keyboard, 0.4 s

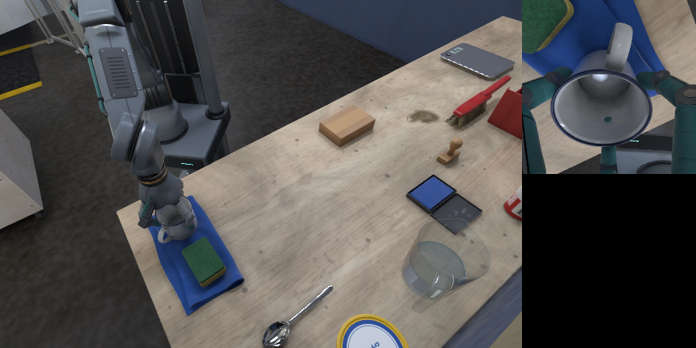R -251 603 389, -1 100 0, -82 -1 58, 75, tips 0 -52 146, 36 21 146, -37 21 146. Camera 662, -5 76 65, 100 6 0

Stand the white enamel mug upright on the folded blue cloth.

> z7 thumb 0 -23 3 index 32 16 10 middle -32 16 10
